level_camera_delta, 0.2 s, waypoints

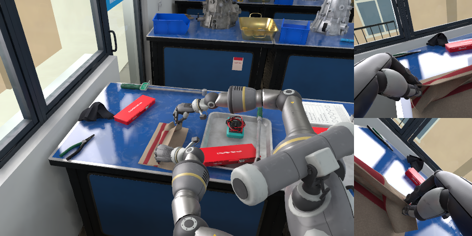R 0 782 1098, -35 93 10, -90 -36 25, 0, tips 14 30 106, 21 41 105, 5 41 105, -9 36 47, -18 35 42. L -61 779 870, -18 78 60, 92 34 -17, 0, tips 11 -33 106, 18 -42 105, 3 -41 106, -10 -38 103, -23 -40 92. Camera 845, 0 57 82, 100 0 0

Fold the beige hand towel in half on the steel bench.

R495485500501500501500t500516494i497493498m499494497r500499500l500500500 L495485500501500500500t503480493i500509496m500505498r500500500l500500500
